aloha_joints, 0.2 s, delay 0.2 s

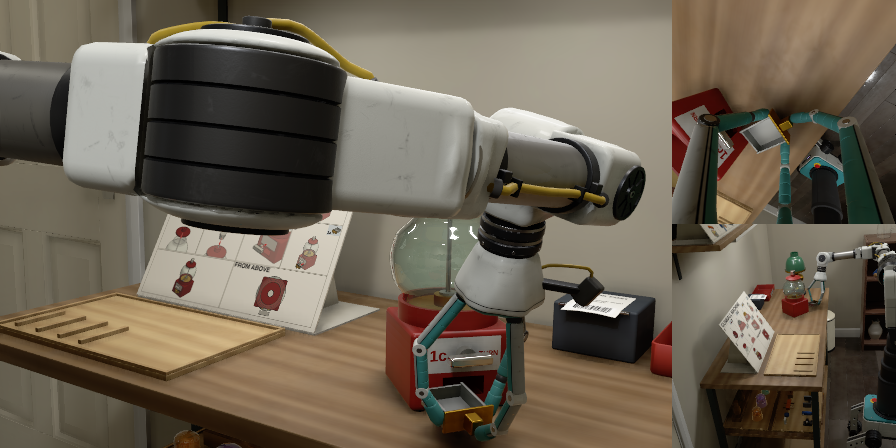R joints 66 86 -68 85 -78 75 -5, 500 -500 34, 13 23 -96, -99 1 -13, 43, tips 0 -31 199, 15 9 196, -28 18 200. Torso joints 279. Base. Camera -169 -898 359, 74 65 -15, 66 -75 0
[1.158, 1.500, -1.189, 1.479, -1.353, 1.316, -0.083, 0.24, 0.000, -0.031, 0.199, 0.015, 0.009, 0.196, -0.028, 0.018, 0.200, 0.279, 0.000, 0.000, 0.000]

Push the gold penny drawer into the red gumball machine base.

[1.249, 1.403, -1.279, 1.346, -1.352, 1.300, -0.065, 0.15, 0.000, -0.019, 0.197, 0.014, 0.009, 0.196, -0.015, 0.002, 0.195, 0.279, 0.000, 0.000, 0.000]
